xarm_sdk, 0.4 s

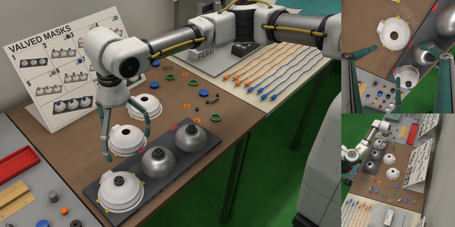R 534 76 87, -1 0 -100, -100 0 1, 138, tips 0 -75 199, 66 38 199, -65 38 199. Base. Camera 11 396 719, 53 -53 -67, -71 -71 0
arm.set_servo_cartesian([534.1, 76.3, 87.5, 179.7, 0.0, -89.9])
arm.set_gripper_position(670)
arm.move_thumb(0.0, -74.9, 199.1)
arm.move_index(65.8, 38.2, 199.3)
arm.move_middle(-64.8, 37.6, 199.3)
base.move(0.0, 0.0, 0.0)

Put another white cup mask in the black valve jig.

arm.set_servo_cartesian([586.7, 24.2, 64.0, 179.8, -0.1, -89.9])
arm.set_gripper_position(672)
arm.move_thumb(0.0, -75.1, 199.1)
arm.move_index(65.5, 38.0, 199.4)
arm.move_middle(-65.1, 37.6, 199.2)
base.move(0.0, -0.1, 0.0)
